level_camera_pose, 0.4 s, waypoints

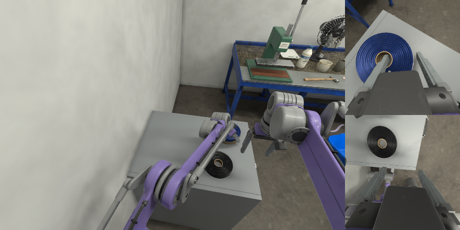R 318 554 360, 0 100 0, 98 0 -18, 80. L 337 734 582, 51 81 28, 47 0 -88, 70. Camera 774, 0 70 71, 100 0 0
R580638340500600500598500482080 L584684396551581528547500412070

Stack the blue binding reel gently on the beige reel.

R579638340 L584677395552581528547500412070
